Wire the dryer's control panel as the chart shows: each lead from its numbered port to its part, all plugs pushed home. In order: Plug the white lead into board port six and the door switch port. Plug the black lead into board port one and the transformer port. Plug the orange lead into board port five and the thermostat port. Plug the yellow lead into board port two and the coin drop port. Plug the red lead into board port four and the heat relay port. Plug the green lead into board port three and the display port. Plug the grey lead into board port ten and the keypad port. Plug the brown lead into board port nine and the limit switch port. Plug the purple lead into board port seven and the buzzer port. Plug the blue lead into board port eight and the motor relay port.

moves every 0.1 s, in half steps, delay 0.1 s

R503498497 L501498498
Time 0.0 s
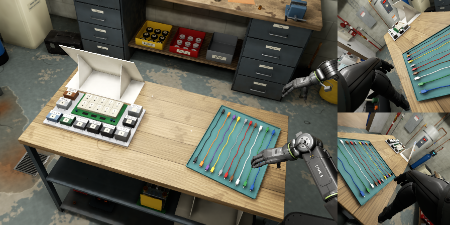C548 R662742499500600500402500520080t513490603i518589604m503589605r489590602l476588586e757698517 L608745405500600500598500479081t513510603i518411604m503410605r489410602l476412586e648706326

Rm500499500
Ri498500500m500484499r500491501l500498501
Ri496500500m500463488r500464495l502480506
Ri496500500m501453468r502447473l505455497
Ri497500500m502465463r502458456l506449473
Rm501485474r502481463l503469461
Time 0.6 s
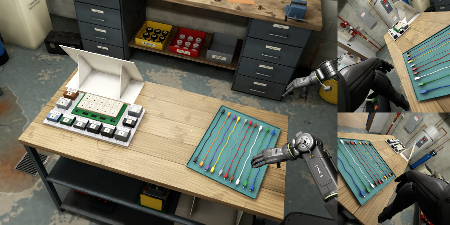C548 R662742499500600500402500520064t513490603i514589604m504544584r490542586l480553589e757698517 L608744405500600500598500479081t513510603i518411604m503410605r489410602l476412586e648706326

Rl501490471
Rm500499495l501500489
Rm500500496r500500496l501500495
R501498502t500506501i500495501
R500496508t500511501i500489501
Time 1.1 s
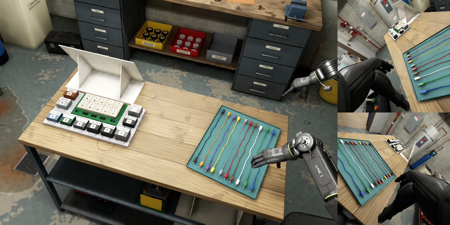C548 R662742499500600500402500520060t513490603i513588604m505536563r491533557l482532552e757698517 L608744405500600500598500479081t513510603i518411604m503410605r489410602l476412586e648706326

R496490522t500512501i500488501
R490486540t500512500i500487500
R486480562t500512500i500487500
R483474581t500513500i500488500
R481468597t500502500i500499500
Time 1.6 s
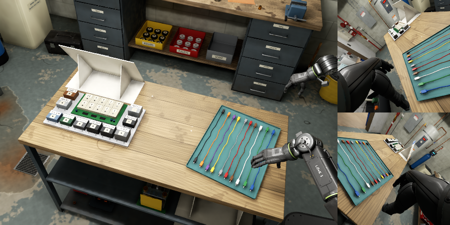C548 R660740506500600499402500520031t513508605i513568605m505537563r491533555l482533550e757700518 L608744405500600500598500479081t513510603i518411604m503410605r489410602l476412586e648706326

R478468601t501513498i501488498m500500498r500501499l500500499
R475470604t500499500i500497500m501500500r500501500l500500499
R473470605t500503500i500496500l500501500
R473468605t500507499i500493499m500500501
R473466607t502524494i503478493m500500498r500500498l500500498
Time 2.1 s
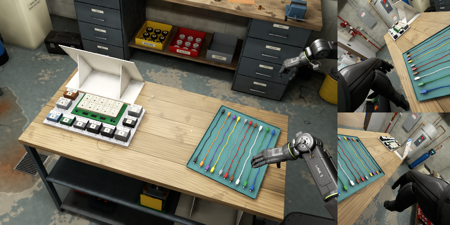C548 R655734527501600499402501520020t513515604i513561605m506536562r492534555l482533550e753700519 L608744405500600500598500479081t513510603i518411604m503410605r489410602l476412586e648706326

R473466607t500502500i500499500m499500500r500499500l500499500
R474464609t499494501i498509502m500500501
R477468598t499488503m500500501r500500501
R481472582i499506501
R486480562
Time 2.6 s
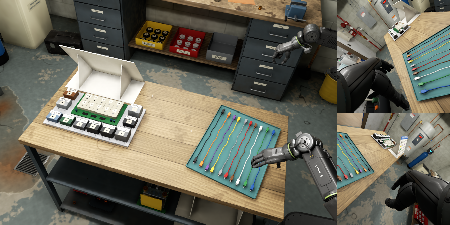C548 R650728548501600499402501520016t513519604i513559605m505536562r492534555l482532550e742696517 L608744405500600500598500479081t513510603i518411604m503410605r489410602l476412586e648706326

R491484542
R496490524
R499494511
hold
hold
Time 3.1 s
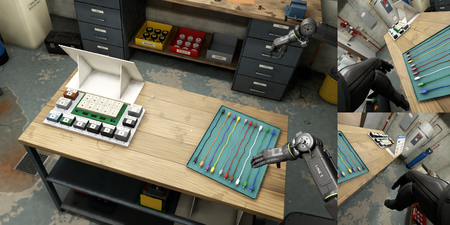C548 R648726556500600500402500520018t513518605i513560605m505536562r492534555l482532550e735694516 L608744405500600500598500479081t513510603i518411604m503410605r489410602l476412586e648706326

hold
hold
hold
hold
R505496495
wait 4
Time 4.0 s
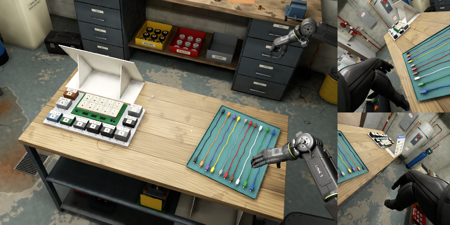C548 R648726556500600500402500520018t513518605i513560605m505536562r492534555l482532550e735694516 L608744405500600500598500479081t513510603i518411604m503410605r489410602l476412586e648706326

E507501
E529505
E560511
E593517
E620521
E637524
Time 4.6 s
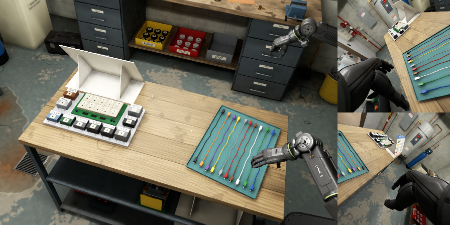C548 R648726556500600500402500520018t513518605i513560605m505536562r492534555l482532550e735694517 L608744405500600500598500479081t513510603i518411604m503410605r489410602l476412586e648706326

E640524
E630523
E608519
E575513
hold
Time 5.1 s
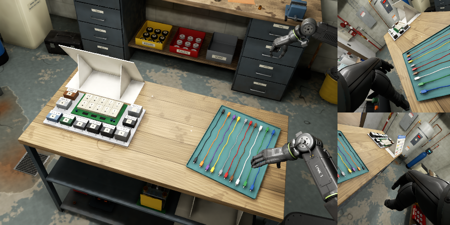C548 R648726556500600500402500520018t513518605i513560605m505536562r492534555l482532550e735694516 L608744405500600500598500479081t513510603i518411604m503410605r489410602l476412586e648706326

hold
hold
hold
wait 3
E494500
E474500
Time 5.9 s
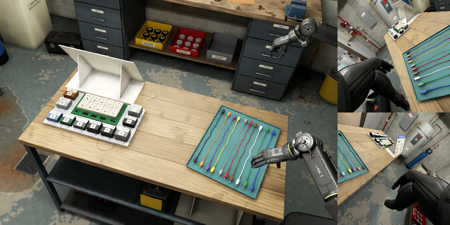C548 R648726556500600500402500520018t513518605i513560605m505536562r492534555l482532550e735694516 L608744405500600500598500479081t513510603i518411604m503410605r489410602l476412586e648706326

E443498
E409497
E382496
E366496
E364496
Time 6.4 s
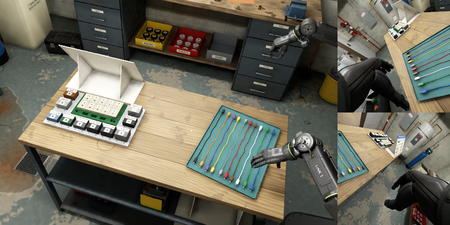C548 R648726556500600500402500520018t513518605i513560605m505536562r492534555l482532550e735694516 L608744405500600500598500479081t513510603i518411604m503410605r489410602l476412586e648706326

E376496
E401497
E435498
hold
hold
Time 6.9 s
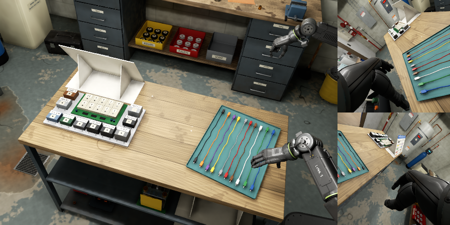C548 R648726556500600500402500520018t513518605i513560605m505536562r492534555l482532550e735694517 L608744405500600500598500479081t513510603i518411604m503410605r489410602l476412586e648706326

hold
hold
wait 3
R504492497 L504494497
R504478497e496480499 L502480498e498484502
R504460497e496460499 L502462498e498464502
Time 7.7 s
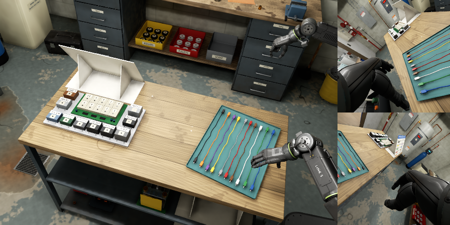C548 R648725556500600500402500520018t513518605i513560605m505536562r492534555l482532550e735694516 L608744405500600500598500479081t513510603i518411604m503410605r489410602l476412586e648706326

R503442495e496444499 L502444498e498448502
R503430495e493436497 L504432497e500438502
R503428495e493436497 L504430497e500438502
R502432498e493438497 L502434498e500440502
R502436498e494440499 L502438498e500442502
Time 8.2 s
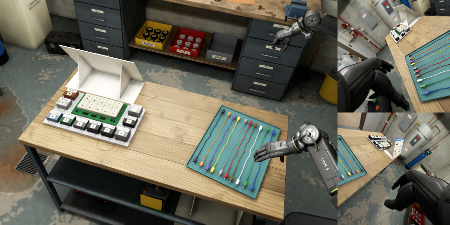C548 R648714556500600500402500520018t513518605i513560605m505536562r492534555l482532550e735684516 L608733405500600500598500479081t513510603i518411604m503410605r489410602l476412586e649697326

R502440498e496440499 L502440498e498442502
R504444497e498442500 L502444498e498442500
R503452495e500446502 L503454495e498448500
R503468495e498462502 L503470495e498464500
hold
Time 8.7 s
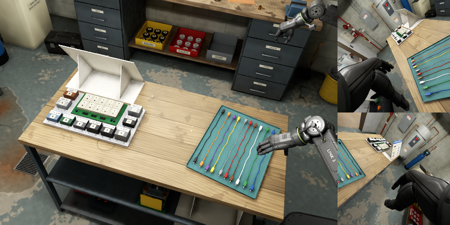C548 R648703556500600500402500520018t513518605i513560605m505536562r492534555l482532550e735673516 L608722405500600500598500479081t513510603i518411604m503410605r489410602l476412586e648685326

hold
hold
hold
L502496498
hold
hold
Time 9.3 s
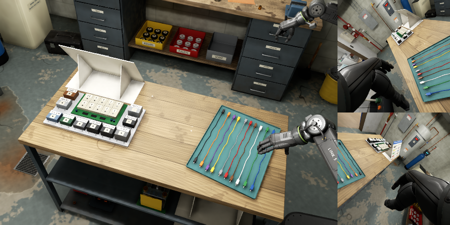C548 R648702556500600500402500520018t513518605i513560605m505536562r492534555l482532550e735670516 L608721405500600500598500479081t513510603i518411604m503410605r489410602l476412586e648683326

Lm500503500
Li498500500m500520498r500513501l500504502
Li496500500m501543484r500537494l502524506
Li496500500m502546463r502552471l505549493
Li497500500m501529463r502540456l506549469
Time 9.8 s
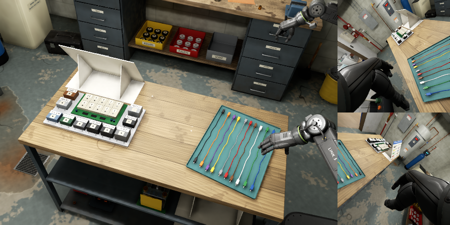C548 R648702556500600500402500520018t513518605i513560605m505536562r492534555l482532550e735670516 L608721405500600500598500479070t513510603i515411604m504444596r489437600l477428591e648683326

Lm501510477l504527462
Lr501503484l501506472
Lm500501496l500500491
Lr500500496l500500496
R500500492502500498500
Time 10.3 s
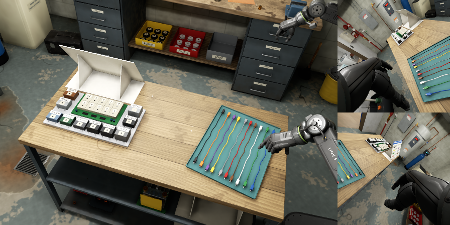C548 R648702556500600500402500520018t513518605i513560605m505536562r492534555l482532550e735670516 L608721405500600500598500479061t513511603i513411604m505463564r492467559l482468552e648683326

R495512478500504492500 Lr500500498
R486530454502508481500e476492493 Lr500500499
R476552425506514468500e463488487
R468572398513520456500e447484482
R468592378521526453500e434480477
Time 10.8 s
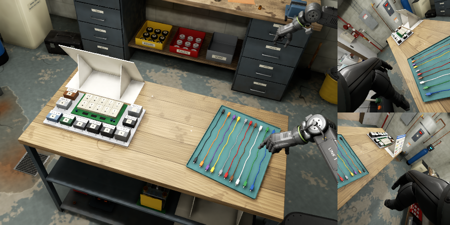C548 R646708548512599501404511525018t513518605i513560605m505536562r492534555l482532550e733669515 L608721405500600500598500479061t513511603i513411604m505464563r492467556l482467550e648683326

R469606361532528457500e422480471
R475616350542528465500e413486467
R480620345548522478500e409492464
R485618342550516494500e406500461
R491612342547506509500e408508460
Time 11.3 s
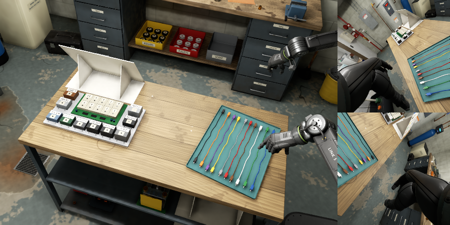C548 R641729522539590520416526547018t513518605i513560605m505536562r492534555l482532550e719665510 L608721405500600500598500479061t513511603i513411604m505464563r492467556l482467550e648683326

R499600349537498521500e414514461
R503584360526492527500e426516467
R508568382514490528500e441516472
R508548410506490521500e457514478
R506530443501494514500
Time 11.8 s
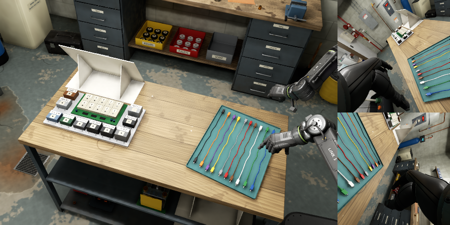C548 R640747495527587541413504549018t513518605i513560605m505536562r492534555l482532550e703667503 L608721405500600500598500479061t513511603i513411604m505464563r492467556l482467550e648682326

hold
hold
R503500495
hold
hold
hold
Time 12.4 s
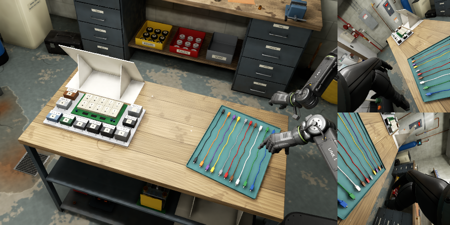C548 R640750490523588541412500548018t513518605i513560605m505536562r492534555l482532550e700668501 L608721405500600500598500479061t513511603i513411604m505464563r492467556l482467550e648683326

hold
hold
R502498502
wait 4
L500506502498502500500
L490536512487508505500
L476590530466520511500e485514564
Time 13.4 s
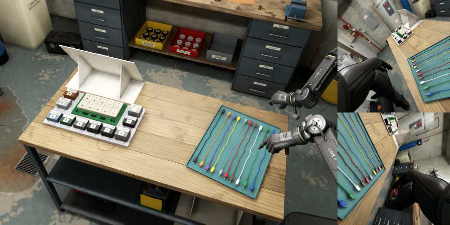C548 R640750490523588541412500548018t513518605i513560605m505536562r492534555l482532550e700668501 L607721405500600500598500479061t513511603i513411604m505464563r492467556l482467550e648683326

L462642543443534520500e481522602
L457662546430542525500e485526622
L463642536434542526500e491528612
R502500500 L476594523453532520500e496522580
L489546508474520514500
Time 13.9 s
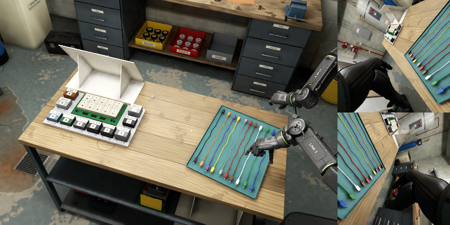C548 R640750490523588541412500548018t513518605i513560605m505536562r492534555l482532550e700668501 L600745411486594467592500460061t513511603i513411604m505464563r492467556l482467550e645687343

L498518500
hold
hold
hold
hold
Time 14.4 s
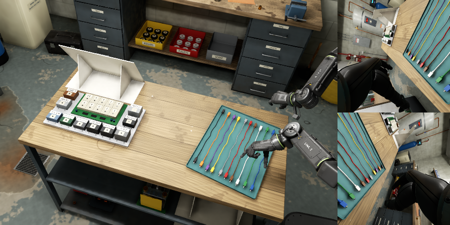C548 R640750490523588541412500548018t513518605i513560605m505536562r492534555l482532550e700668501 L598751412478588459588500452061t513511603i513411604m505464563r492467556l482467550e645688348

hold
hold
L503496495
L503496495
hold
hold
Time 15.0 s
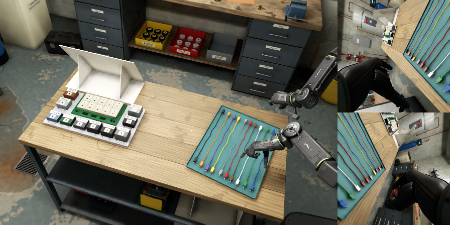C548 R640750490523588541412500548018t513518605i513560605m505536562r492534555l482532550e700668501 L598750412478588459588500452061t513511603i513411604m505464563r492467556l482467550e645688348

B500500499
B502502490
B506506474
B509509457
B512511445
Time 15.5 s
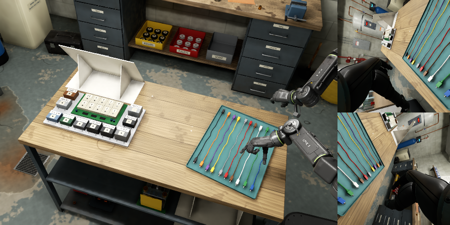C548 R644750495525588540415500552018t513518605i513560605m505536562r492534555l482532550e703668502 L598750419475588460585500448061t513511603i513411604m505464563r492467556l482467550e643688351

B513512439
B513512440
B511510448
B508508462
B505504480
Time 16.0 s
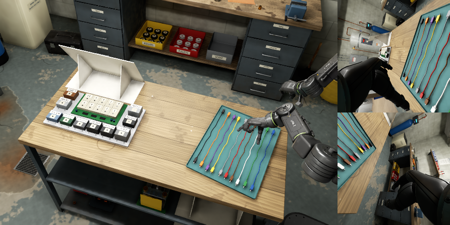C548 R659750510533588534427500569018t513518605i513560605m505536562r492534555l482532550e720668505 L599750446468588466572500431061t513511603i513411604m505464563r492467556l482467550e629688370

hold
L503498496
hold
hold
hold
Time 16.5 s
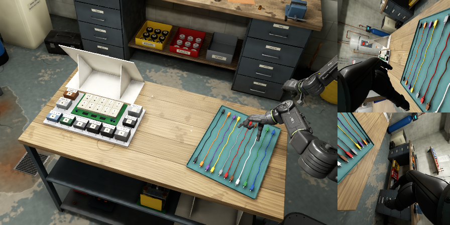C548 R661750512533588533429500570018t513518605i513560605m505536562r492534555l482532550e722668506 L600750448467588467571500430061t513511603i513411604m505464563r492467556l482467550e627688374

hold
R501494497 L501494497
R501482497e497486499 L501482497e501486502
R503466496e497470499 L503466496e501470502
R503448496e499454498 L503448496e501456502
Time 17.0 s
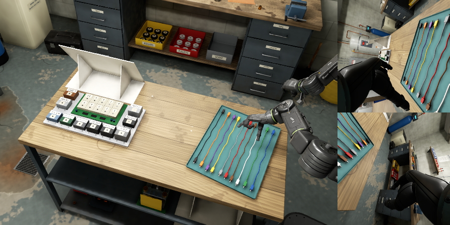C548 R661749512533588533429500570018t513518605i513560605m505536562r492534555l482532550e722668505 L599749448467588467571500430061t513511603i513411604m505464563r492467556l482467550e627687374

R503438496e500448500 L503440496e500450500
R501436497e500444500 L501436497e500446500
R501440497e497444499 L501440497e501446502
R502444499e497446499 L501444497e501446502
R502446499e496448500 L501446497e501448502
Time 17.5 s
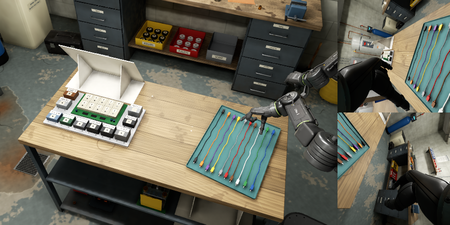C548 R661737512533588533429500570018t513518605i513560605m505536562r492534555l482532550e723658505 L599737448467588467571500430061t513511603i513411604m505464563r492467556l482467550e627677373

R501442497e497446499 L501442497e501446502
R501444497e496448500 L501446497e499450503
R503442496e496446500 L501444497e499448503
R503448496e493446499 L501448497e499448503
R501458497e491454500 L503458496e500456504
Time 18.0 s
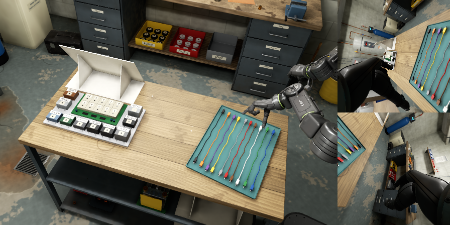C548 R661727512533588533429500570018t513518605i513560605m505536562r492534555l482532550e723647505 L599727448467588467571500430061t513511603i513411604m505464563r492467556l482467550e627666373

R501476497
hold
hold
hold
L501496497
hold
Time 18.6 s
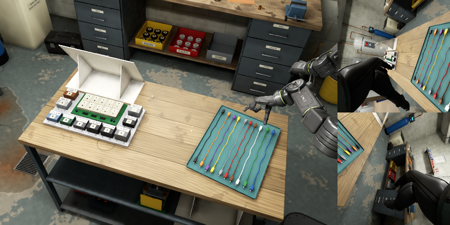C548 R661723512533588533429500570018t513518605i513560605m505536562r492534555l482532550e722641506 L599723448467588467571500430061t513511603i513411604m505464563r492467556l482467550e627660374

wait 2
R504496503
R511490512501504502500
R520484528501506502500e522488502
R533476544500510504500e536482503
R545468558500514504500e552476504
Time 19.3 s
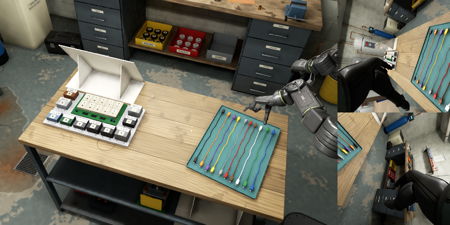C548 R663722515533588533430500572018t513518605i513560605m505536562r492534555l482532550e724641506 L599723448467588467571500430061t513511603i513411604m505464563r492467556l482467550e627660374

R558462571498518505500e568476504
R570458580496522509500e584478505
R585460586493524513500e598482505
R595464585488526516500e611490504
R603476579483528518500e619502502
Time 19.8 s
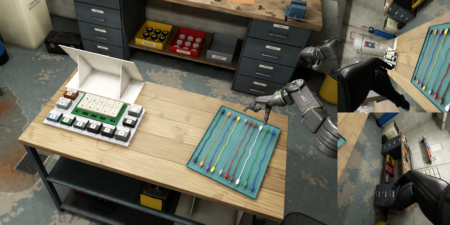C548 R675715530532591526440498580018t513518605i513560605m505536562r492534555l482532550e739636507 L599723448467588467571500430061t513511603i513411604m505464563r492467556l482467550e627660373

R607490568478528523500e625516501
R603508554471528527500e627534500
R596528535465526532500e623554500
R578550515460524535500e615576502
R558576494455522538500e599600506
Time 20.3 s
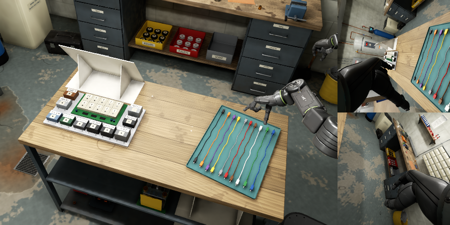C548 R695715542517598503456505590018t513518605i513560605m505536562r492534555l482532550e765640507 L599723448467588467571500430061t513511603i513411604m505464563r492467556l482467550e627660374

R533610478454520536500e577632513
R509650461452518528500e546664523
R474682439453514518500e504688529
R435696408456504507500e458696532
R399690375463492499500e414686526
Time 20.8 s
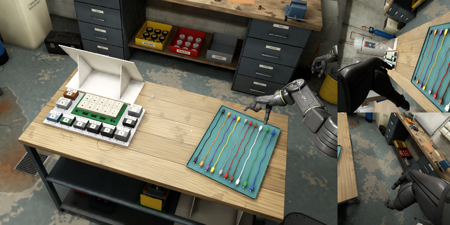C548 R699741536495595470465526590018t513518605i513560605m505536562r492534555l482532550e780665510 L600723448467588467571500430061t513511603i513411604m505464563r492467556l482467550e626660373

R367666349475476495500e375658521
R347634332486464491500e342624514
R343602330500454491500e319590506
R349570340513448491500e308552498
R360544362527444490500e307520487
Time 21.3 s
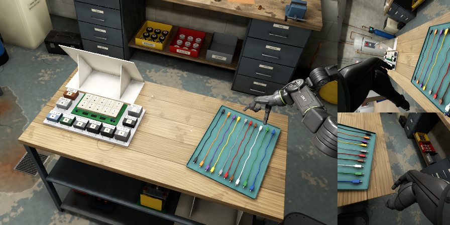C548 R672772506507590456452541577018t513518605i513560605m505536562r492534555l482532550e757696514 L599723448467588467571500430061t513511603i513411604m505464563r492467556l482467550e626660373

R374522388538444491500e312490478
R389504414546446493500e323466470
R399488443553448497500e339448461
R411474468556454499500e359436457
R419464489556458502500e378430454
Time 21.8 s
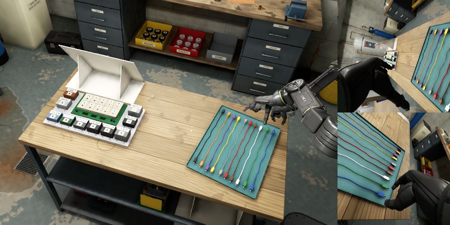C548 R649775488523597487427526563018t513518605i513560605m505536562r492534555l482532550e721695510 L599723448467588467571500430061t513511603i513411604m505464563r492467556l482467550e627660374

R430458501554464503500e396432454
R440456511549472503500e416436457
R449456516542478502500e434446461
R461462516533484503500e451458467
R473470512524488503500e467472477
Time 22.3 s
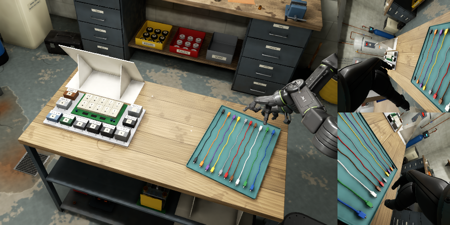C548 R636768490520595525414505551018t513518605i513560605m505536562r492534555l482532550e701682502 L599723448467588467571500430061t513511603i513411604m505464563r492467556l482467550e627660374

Re481484485
R495490503
hold
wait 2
R501502497t500505500i500497500 L502504495t500497501i500503501
R503506496502500499500t500506499i500496499 L501512488500498500500t500491501i500508501e501496502
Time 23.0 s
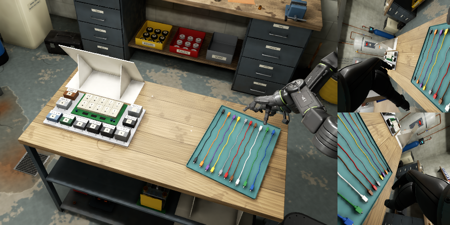C548 R633765492518593533412500547018t513518605i513560605m505536562r492534555l482532550e697678499 L599723448467588467571500430061t513511603i513411604m505464563r492467556l482467550e627660373

R503512496505500497500t501520494i502483495m500500498r500500498l501501499 L499528478500496500500t500489501i500511501e501494502
R504520495507500496500t500501500i500498500m500501500r500500501l500501500 L496544466500492500500t500488500i500513500e498502496
R506528494509500495500t501509497i501492498m500500499r500500499l500500499 L493564454500488500500t500489500i500513500e493520490
R506536494512500493500t499492503i498507503m500500501r500500501l500500501 L489578442500486500500t500488500i500513500e488536482
R507540496514500492500t499494502i499505502 L490590435500486500500t500486500i500513500e486544478
